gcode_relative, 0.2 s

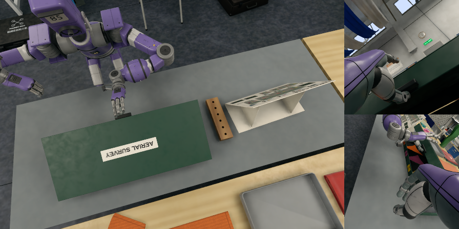R 358 -257 213, 0 0 -100, 42 91 0, 18, tips 15 30 124, 21 63 125, 4 63 125, -13 63 122. L 595 116 188, 90 0 -44, -44 0 -90, 91, tips 15 -29 125, 24 -122 116, 4 -147 108, -16 -140 102. Base. Camera 991 280 1022, -37 8 -93, 27 96 -2

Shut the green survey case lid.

T1 G91 G1 X0.0 Y0.0 Z0.0 A0.0 B0.0 C0.0 S17.7
T2 G91 G1 X-4.1 Y-0.4 Z-10.5 A0.0 B1.4 C0.0 S89.5
T2 M100 (index) -0.5 -1.2 -0.7
